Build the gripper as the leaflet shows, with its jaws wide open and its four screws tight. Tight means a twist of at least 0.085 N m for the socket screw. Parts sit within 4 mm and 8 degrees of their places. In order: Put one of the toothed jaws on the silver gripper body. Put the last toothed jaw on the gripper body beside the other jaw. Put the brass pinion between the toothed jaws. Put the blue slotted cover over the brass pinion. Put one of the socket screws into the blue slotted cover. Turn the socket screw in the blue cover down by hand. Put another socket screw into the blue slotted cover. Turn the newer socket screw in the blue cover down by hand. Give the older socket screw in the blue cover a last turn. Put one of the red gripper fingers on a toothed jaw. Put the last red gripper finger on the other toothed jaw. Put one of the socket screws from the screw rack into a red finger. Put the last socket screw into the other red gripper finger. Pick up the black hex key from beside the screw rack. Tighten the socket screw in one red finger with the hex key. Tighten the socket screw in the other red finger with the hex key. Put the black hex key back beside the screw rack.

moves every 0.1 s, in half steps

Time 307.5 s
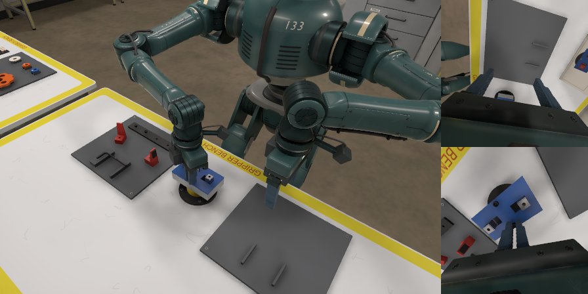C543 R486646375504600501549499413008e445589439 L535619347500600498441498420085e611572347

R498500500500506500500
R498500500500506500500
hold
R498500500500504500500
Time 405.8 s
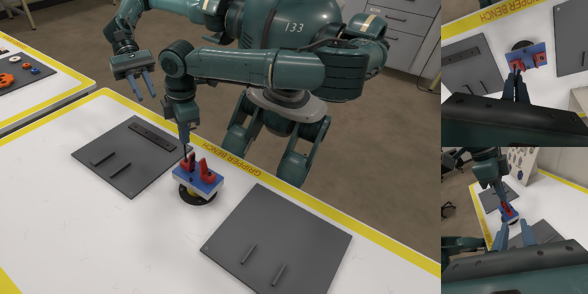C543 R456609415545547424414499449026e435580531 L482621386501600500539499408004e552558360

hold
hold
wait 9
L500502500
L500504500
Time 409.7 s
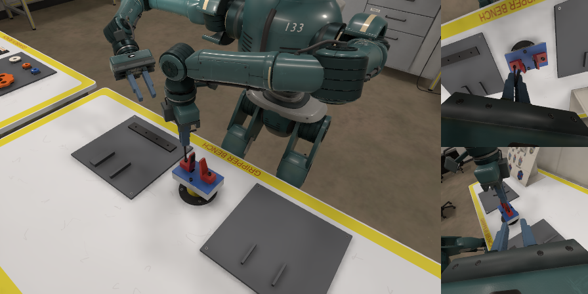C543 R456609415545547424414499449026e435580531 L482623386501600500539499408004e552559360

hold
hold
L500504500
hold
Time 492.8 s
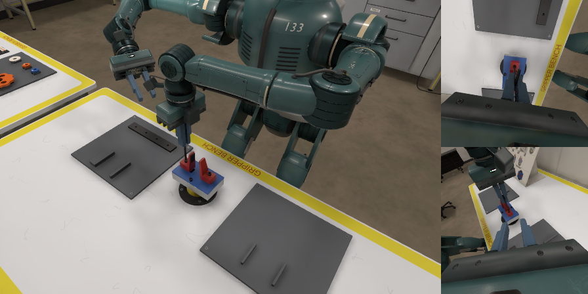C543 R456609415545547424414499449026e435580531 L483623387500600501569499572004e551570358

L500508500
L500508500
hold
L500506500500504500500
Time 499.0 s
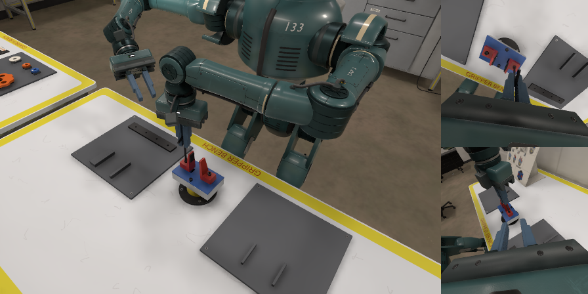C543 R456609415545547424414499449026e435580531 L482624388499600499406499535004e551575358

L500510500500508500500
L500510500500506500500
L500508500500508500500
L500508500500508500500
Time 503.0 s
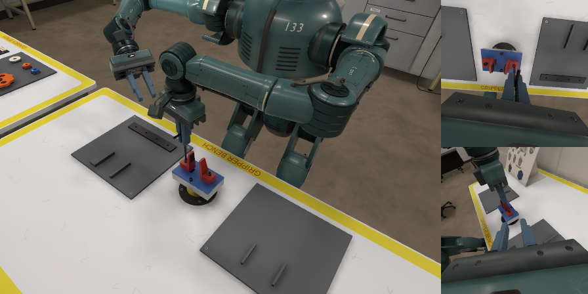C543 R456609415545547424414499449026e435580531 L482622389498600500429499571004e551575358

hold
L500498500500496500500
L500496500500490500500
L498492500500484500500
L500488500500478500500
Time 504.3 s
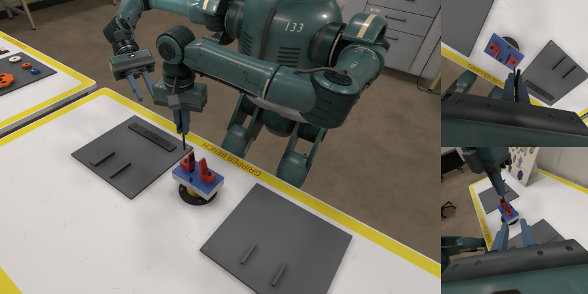C543 R456609415545547424414499449026e435580531 L481614388499600499402499522004e551570358

L501482496502466500500
L504484497500466500500
L504484499498466500500
L504486497500466500500
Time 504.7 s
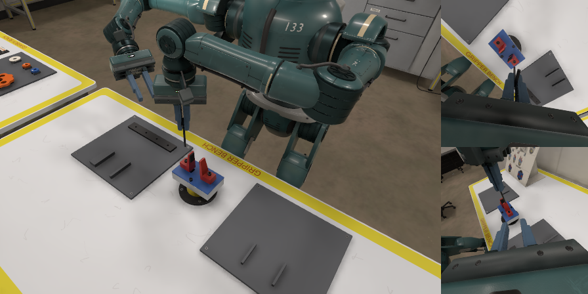C543 R456609415545547424414499449026e435580531 L481610388499600499400499499004e551567358

L506488497500466500500
L507490495500464500500
L511492492500466500500
L513496490500466500500
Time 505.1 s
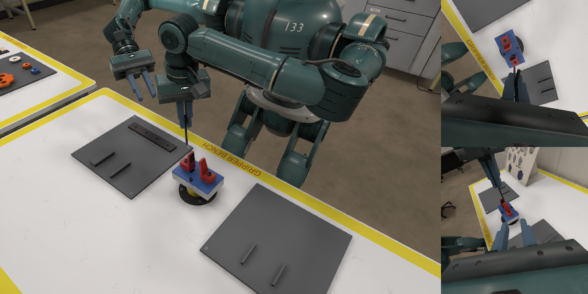C543 R456609415545547424414499449026e435580531 L483608386499600499404499470004e553566358

L514498488500466500500
L514498488500466498500
L516500487500466498500
L520500487500466500500
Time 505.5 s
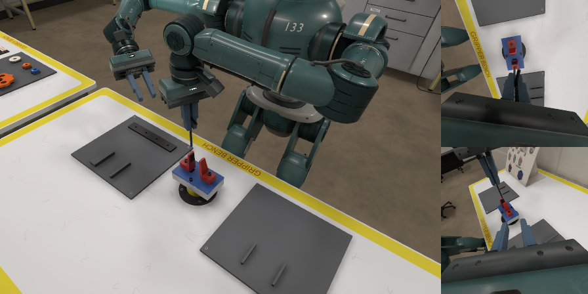C543 R456609415545547424414499449026e435580531 L486607383500600498415499447004e556565356

L520500487500466500500
L518500487500466500500
L516500487500466500500
L516500487500466500500
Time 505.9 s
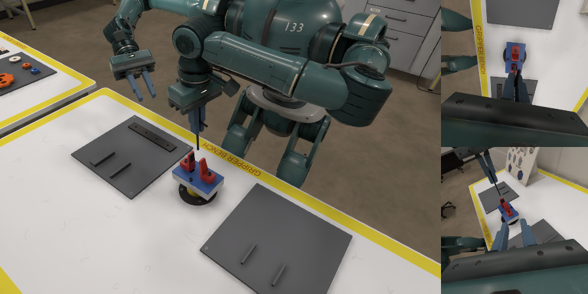C543 R456609415545547424414499449026e435580531 L490607381500600498429499429004e561565353

L516500485500464500500
L514498486500466500500
L514498486500466500500
L514500488500466500500
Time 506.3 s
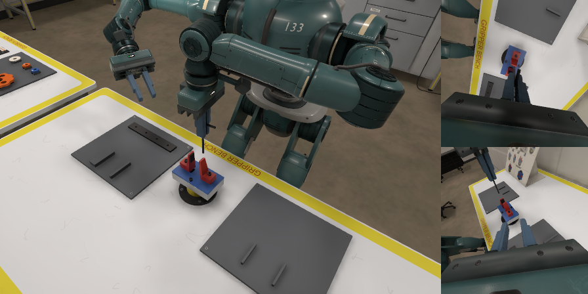C543 R456609415545547424414499449026e435580531 L494607377500600499453499412004e565565352

L513504490500466500500
L511506494500466500500
L507508495500466500500
L505512495500466500500
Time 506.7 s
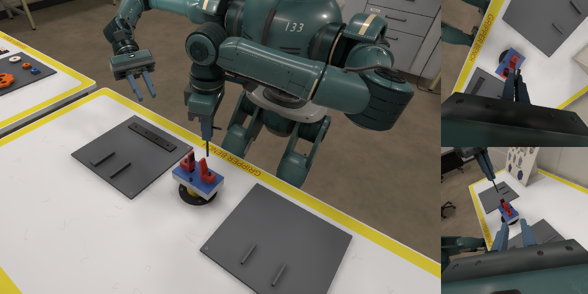C543 R456609415545547424414499449026e435580531 L496608375501600499477499403004e567565351

L504514497500466500500
L504514497500466500500
L503514495500464500500
L503514495500464500500
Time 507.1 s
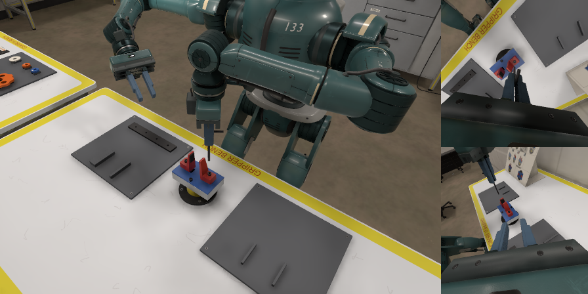C543 R456609415545547424414499449026e435580531 L497611374501600499504499400004e568566350

L504512497500466500500
L502512498500466500500
L502512498500466500500e502496500
L500512500500466500500
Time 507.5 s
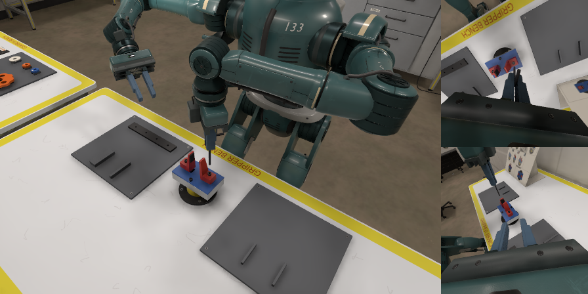C543 R456609415545547424414499449026e435580531 L498614373501600499529499404004e569566350

L500512500500466500500
L498512502500466500500
L498512502500468500500
L499514504500470500500
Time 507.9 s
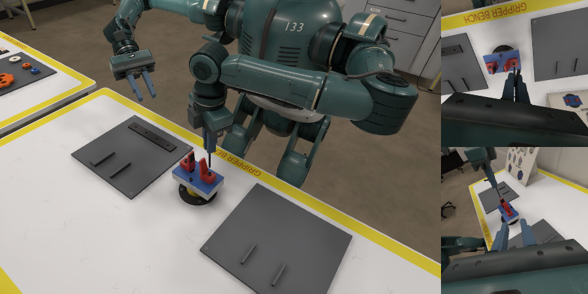C543 R456609415545547424414499449026e435580531 L498617373501600500553499415004e569566350

L500516502500474500500
L500516500500480500500
L500514498500488500500
L500510498
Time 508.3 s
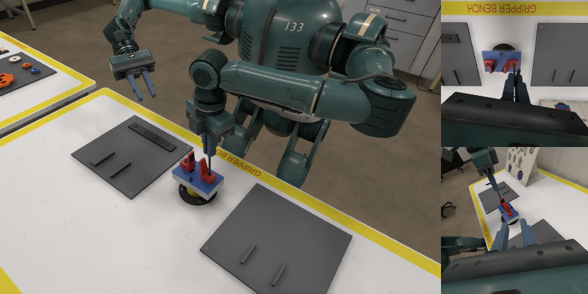C543 R456609415545547424414499449026e435580531 L498620373502600500565499424004e569567350

L500506500
L500502500
hold
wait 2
L500502500
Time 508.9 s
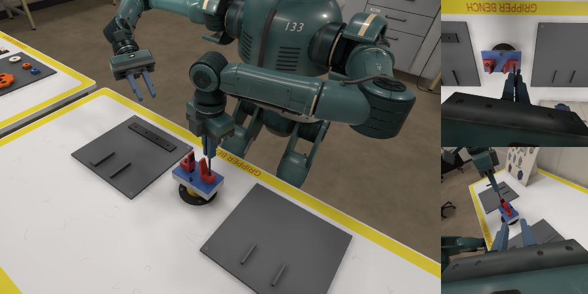C543 R456609415545547424414499449026e435580531 L498621373501600500565499424004e569568350

L500504500
L500506502
L500506502
hold
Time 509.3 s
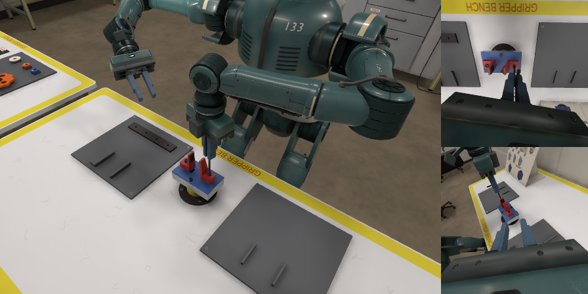C543 R456609415545547424414499449026e435580531 L498622374501600500565499424004e569568349

L500500502
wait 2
L500500500
L500502500
L500506500
L500506500
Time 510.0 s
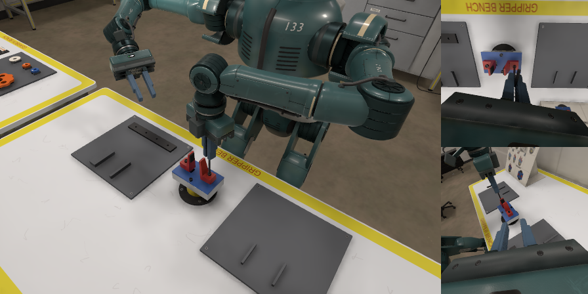C543 R456609415545547424414499449026e435580531 L498623374501600500565499424004e569569349

L500506500500502500500
L500506500500514500500
L500506500500530500500
L500506500500536500500
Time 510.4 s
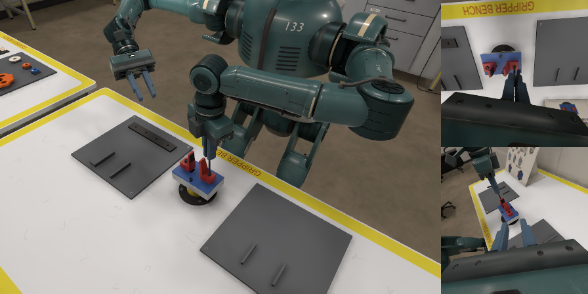C543 R456609415545547424414499449026e435579531 L498623374501600499556499417004e569569349

L500506500500538500500
L500506498502538500500
L500506498502538500500
L500506500500538500500
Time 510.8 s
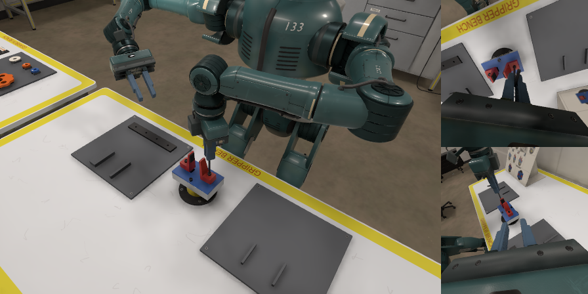C543 R456609415545547424414499449026e435580531 L498623374501600500532499405004e569570349

L500506500500538500500
L500506500500538500500
L500504500500538500500
L500504500500538500500
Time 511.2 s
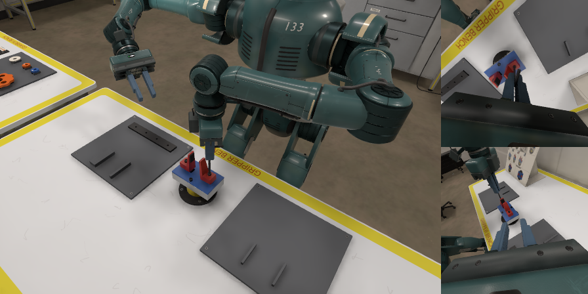C543 R456609415545547424414499449026e435580531 L497623374501600499508499400004e569570349

L500506500500538500500
L500506500500538500500
L500504500500538500500
L500504498502538500500
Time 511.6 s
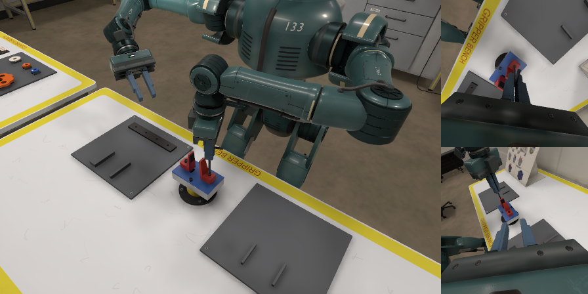C543 R456609415545547424414499449026e435580531 L497623374501600498477499403004e569571349

L500506500502540500500
L500506500500552500500
L500506500500564500500
L500506500500568500500
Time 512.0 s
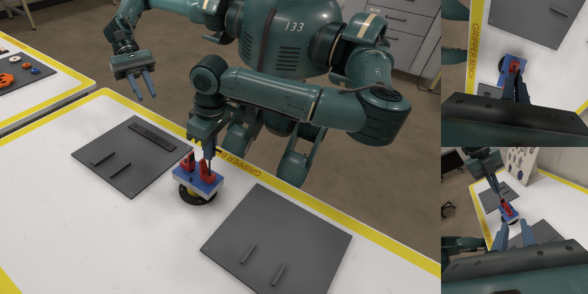C543 R456609415545547424414499449026e435580531 L497623375500600498448499414004e569572349

L500504500500568500500
L500504500500568500500
L500506500500570500500
L500506500500570500500
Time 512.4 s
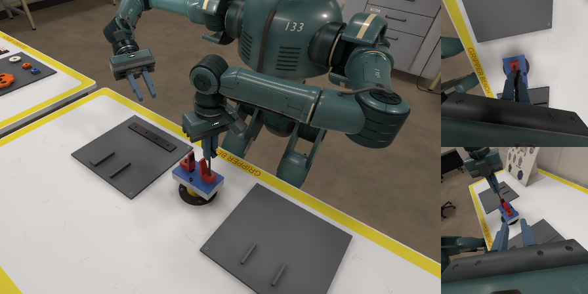C543 R456609415545547424414499449026e435580531 L497623375499600498413499450004e569573349

L500506500502570500500
L500504500502570500500
L500506500500568500500
L500506500500568500500
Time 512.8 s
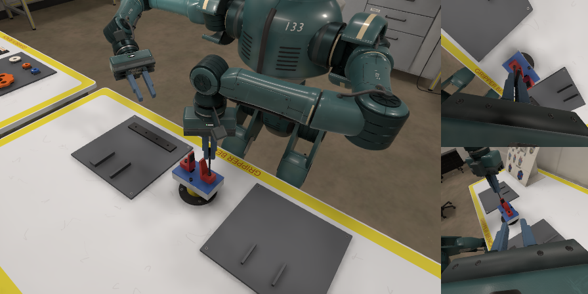C543 R456609415545547424414499449026e435580531 L497623376499600499400499506004e569574349

L500504502500570498500
L500506502500570498500
L500506500502570500500
L500506500502570500500
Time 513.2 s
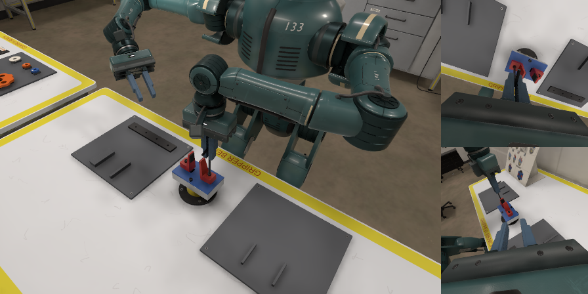C543 R456609415545547424414499449026e435580531 L498623376499600499416499554004e568574349

L502504500502568500500
L502506500500568500500
L502506500500570500500
L500506500500570498500
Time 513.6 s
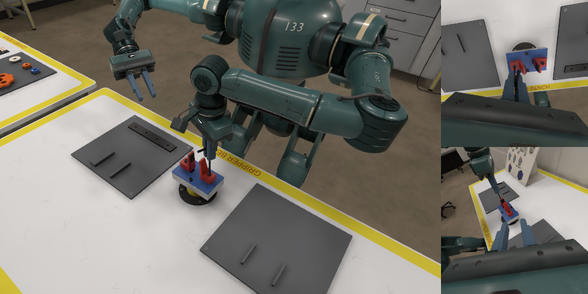C543 R456609415545547424414499449026e435580531 L499623376498600500446499584004e569575349

L500506500500566498500
L500504502500540498500
L502504500500516500500
hold
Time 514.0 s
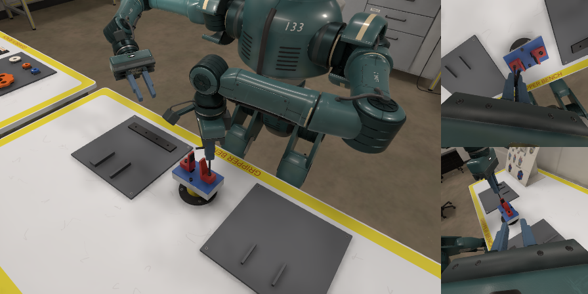C543 R456609415545547424414499449026e435580531 L499623376499600500481499598004e568575349

hold
L500500502
L500498502500492498500
L500496500502456498500
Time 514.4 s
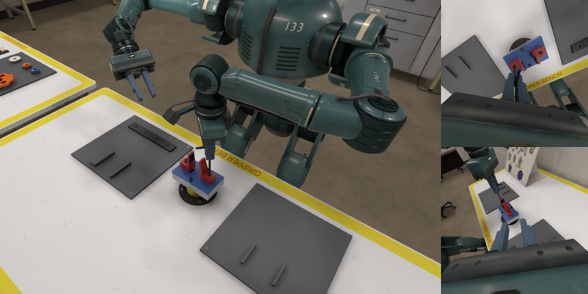C543 R456609415545547424414499449026e435580531 L499623376499600500479499598004e568575349

L500498498502416500500
L500500498500396500500
L500500502498392500500
L500500500500392500500
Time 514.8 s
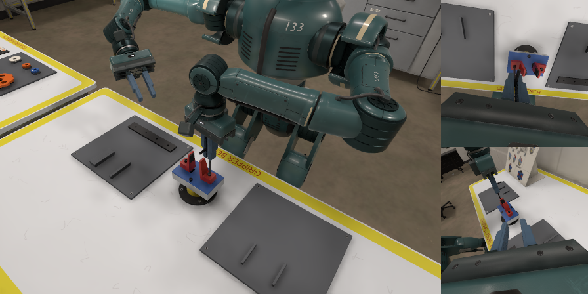C543 R456609415545547424414499449026e435580531 L498622376499600500421499561004e568575349

L498500500500394500500
L500500500500392500500
L500498500500392500500
L500500498500392500500e502488500
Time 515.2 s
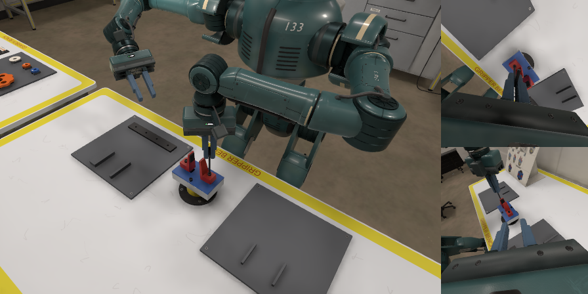C543 R456609415545547424414499449026e435580531 L497622376499600499401499486004e568575349

L500500498500392500500
L500500500500392500500
L500502500500392500500
L500500502498392500500
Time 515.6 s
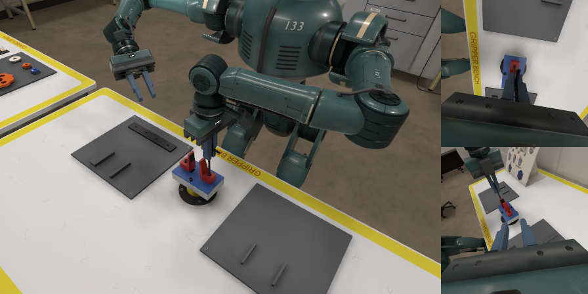C543 R456609415545547424414499449026e435579531 L497622375500600499434500425004e569573349

L500500502498392500500
L500500500500392500500
L500500500500392500500
L500500500500390500500
